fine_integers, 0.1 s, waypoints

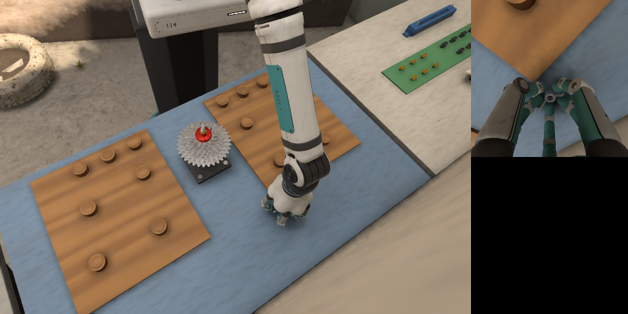R 659 101 8, 0 0 -100, 100 4 0, 27, tips 0 -22 147, 21 -7 147, 13 18 147, -12 17 147, -20 -6 147. Base. Camera 850 -138 770, -43 20 -88, 33 94 5
65912,10133,769,21709,22656,-13,2727,0,-2171,14682,2126,-708,14724,1288,1803,14735,-1250,1693,14686,-1962,-636,14712,0,0,0

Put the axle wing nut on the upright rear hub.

65869,10105,783,21708,22656,-9,1578,0,-1706,14616,1527,-508,14724,984,1329,14649,-953,1375,14697,-1362,-437,14712,-90,-44,0
